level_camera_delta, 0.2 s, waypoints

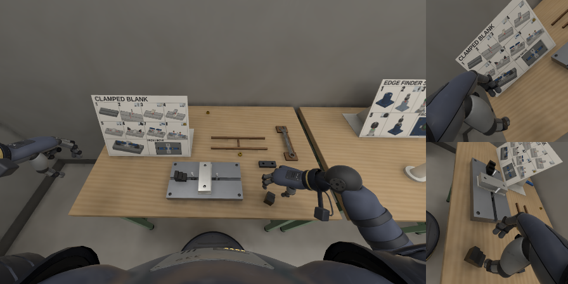R 231 564 196, 0 100 0, -85 0 53, 51, tips 15 14 125, 23 80 126, 7 80 126, -10 41 66, -21 39 59. L -434 408 221, 0 100 0, -16 0 -99, 49, tips 15 -15 124, 24 -78 125, 6 -79 125, -10 -40 66, -21 -39 60. Base. Camera 680, 0 80 59, 100 0 0

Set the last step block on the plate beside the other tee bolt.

R500527499500500500503t500498500i500501500m500501500r500500500l500500500 L500500500500500500501t500500500i500500500m500500500r500500499l500500500 B500500500
